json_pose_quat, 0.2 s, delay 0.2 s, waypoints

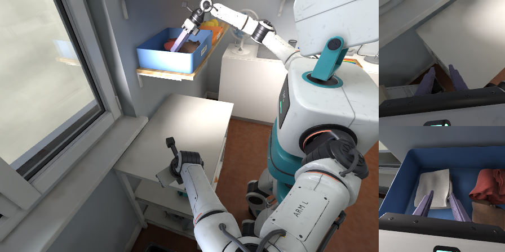R 682 -365 1189, 58 25 -77, 8 -96 -26, 51. L 489 218 917, 45 -27 -85, -52 -85 -1, 44. Base. Camera 254 578 1545, 27 -70 -66, -94 -34 -2
{"right": {"position": [0.682, -0.365, 1.189], "rotation": [0.136, -0.941, 0.003, -0.310], "gripper": 0.051}, "left": {"position": [0.489, 0.218, 0.917], "rotation": [0.072, 0.925, -0.261, 0.265], "gripper": 0.044}, "base": [0.000, 0.000, 0.000]}

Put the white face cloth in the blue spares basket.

{"right": {"position": [0.672, -0.364, 1.185]}, "left": {"position": [0.489, 0.217, 0.917], "rotation": [0.072, 0.926, -0.261, 0.264]}}
